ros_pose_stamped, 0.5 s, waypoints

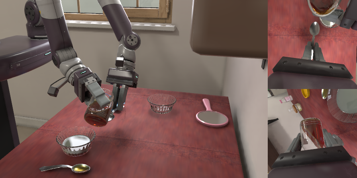R 481 -181 137, 73 -45 -51, -30 45 -84, 69. L 479 -57 88, -6 -51 -86, -99 10 1, 12. Camera 730 -759 448, -25 90 -37, 96 27 0
right_pose: {position: {x: 0.4806, y: -0.1809, z: 0.1371}, orientation: {x: -0.334, y: 0.801, z: -0.402, w: 0.291}}
right_gripper: {position: 0.0694}
left_pose: {position: {x: 0.4786, y: -0.0571, z: 0.0883}, orientation: {x: 0.646, y: -0.716, z: 0.174, w: 0.198}}
left_gripper: {position: 0.0123}

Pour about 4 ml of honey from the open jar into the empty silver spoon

right_pose: {position: {x: 0.4809, y: -0.1788, z: 0.1379}, orientation: {x: -0.336, y: 0.799, z: -0.408, w: 0.288}}
right_gripper: {position: 0.0595}
left_pose: {position: {x: 0.4785, y: -0.0572, z: 0.0883}, orientation: {x: 0.646, y: -0.717, z: 0.174, w: 0.197}}
left_gripper: {position: 0.0000}
